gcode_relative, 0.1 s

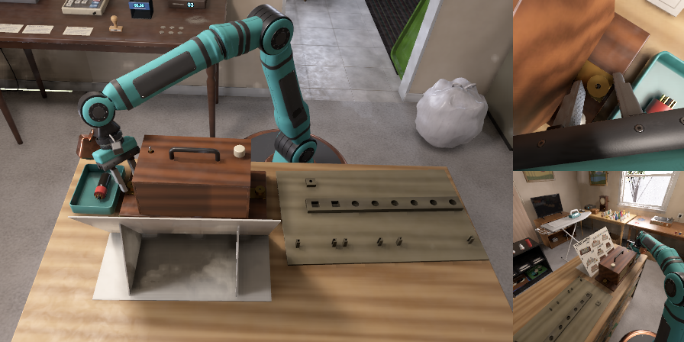R 494 -581 46, 36 29 -89, 62 -78 0, 38. Camera 1328 -368 954, -68 11 -72, 11 99 5

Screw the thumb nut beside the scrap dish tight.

G91 G1 X0.0 Y-0.1 Z-0.3 A0.0 B0.0 C10.0 S41.2
